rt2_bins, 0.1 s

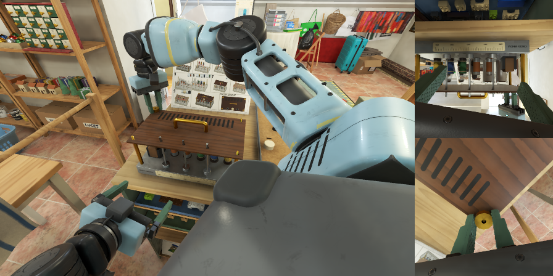R 633 -413 1005, -1 0 -100, 23 97 0, 25. L 411 -169 954, 33 -83 -45, 94 26 20, 110. Base. Head -55 40. Camera 161 -70 1325, 44 -63 -64, -82 -57 0

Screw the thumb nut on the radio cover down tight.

0 128 128 128 128 128 98 204 128 128 128 128 128 128 0 128 128 128 128 128
